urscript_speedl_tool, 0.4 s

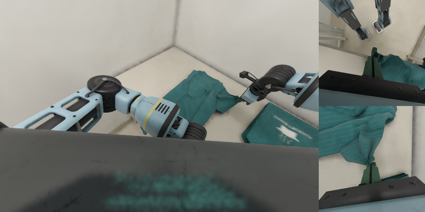R 434 463 333, 13 96 26, 69 -27 67, 3. L 88 524 58, -5 99 -14, -69 7 72, 3. Base. Camera 1373, 0 85 53, 100 0 0

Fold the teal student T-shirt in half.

speedl(in_tool([-0.085, -0.016, 0.052, 0.20, -0.11, 0.02]), a=5) # right
rq_move(243) # right
speedl(in_tool([-0.004, -0.019, 0.025, 0.05, 0.00, 0.00]), a=5) # left
rq_move(247) # left
set_base([0.000, 0.000, 0.000])
